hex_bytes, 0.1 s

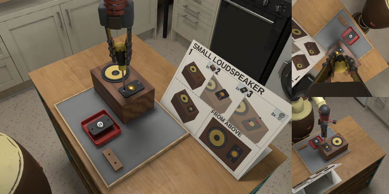R -80 500 631, 0 100 0, -100 0 4, 30. Camera 803, 0 74 67, 100 0 0

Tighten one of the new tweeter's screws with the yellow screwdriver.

7FA7FC8077FA7F0533D6B
